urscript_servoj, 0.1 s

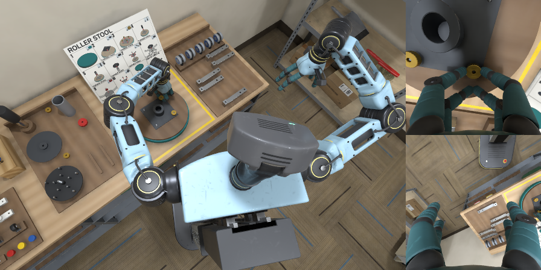R joints 116 71 -82 113 -68 115 138, 376 -304 1192, 0 0 -100, 0 100 0, 112, tips 19 -66 131, 19 66 131, -19 66 131, -19 -66 131. L joints 83 24 -108 60 -86 68 78, 577 179 847, 0 0 -100, 75 67 0, 20, tips 19 18 131, 19 -18 131, -19 -7 127, -19 6 127. Torso joints 730. Base. Camera -24 165 1861, 33 -14 -93, -16 -98 9
servoj([2.0234, 1.2388, -1.4360, 1.9771, -1.1839, 2.0153, 2.4078]) # right
rq_move(0) # right
set_thumb([0.019, -0.066, 0.131]) # right
set_index([0.019, 0.066, 0.131]) # right
set_middle([-0.019, 0.066, 0.131]) # right
set_ring([-0.019, -0.066, 0.131]) # right
servoj([1.4447, 0.4264, -1.8807, 1.0549, -1.4938, 1.1937, 1.3616]) # left
rq_move(209) # left
set_thumb([0.019, 0.018, 0.131]) # left
set_index([0.019, -0.018, 0.131]) # left
set_middle([-0.019, -0.007, 0.127]) # left
set_ring([-0.019, 0.006, 0.127]) # left
set_torso([0.730])
set_base([0.000, 0.000, 0.0000])

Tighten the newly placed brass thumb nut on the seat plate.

servoj([2.0233, 1.2400, -1.4359, 1.9787, -1.1839, 2.0147, 2.4081]) # right
servoj([1.4488, 0.4584, -1.8783, 1.1367, -1.5188, 1.1925, 0.7422]) # left
rq_move(243) # left
set_thumb([0.019, 0.008, 0.128]) # left
set_index([0.019, -0.003, 0.125]) # left
set_middle([-0.019, -0.003, 0.125]) # left
set_ring([-0.019, 0.002, 0.126]) # left
set_base([0.000, 0.000, -0.0005])
